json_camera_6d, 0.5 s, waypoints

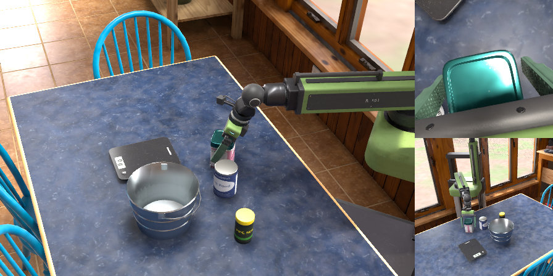R 40 34 1877, -40 65 65, 23 -61 76, 110. Camera 2036, 3 -77 -64
{"arm": {"position": [0.040, 0.034, 1.877], "rotation": [-0.887, -0.452, -0.094, 0.232, -0.613, 0.756], "gripper": 0.110}}

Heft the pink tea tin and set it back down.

{"arm": {"position": [0.037, 0.037, 1.880], "rotation": [-0.879, -0.471, -0.079, 0.258, -0.608, 0.751], "gripper": 0.070}}
